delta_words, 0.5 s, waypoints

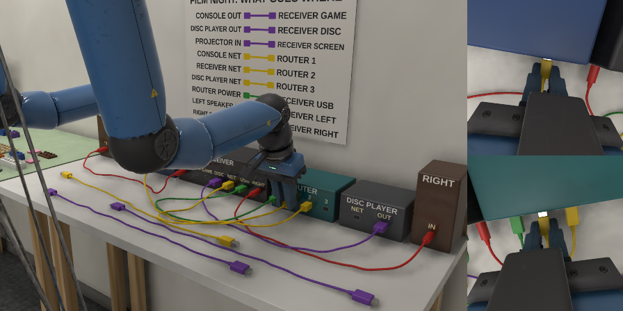R 117 387 937, 21 94 27, 80 0 -60, 15. L -209 384 1188, 20 94 26, 79 0 -61, 15. Base. Camera 426, 0 29 96, 100 0 0

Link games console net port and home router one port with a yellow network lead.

R right 10 away 11 cw 1 close 15 L right 8 away 12 tipaway 1 ccw 1 close 15 B500500500
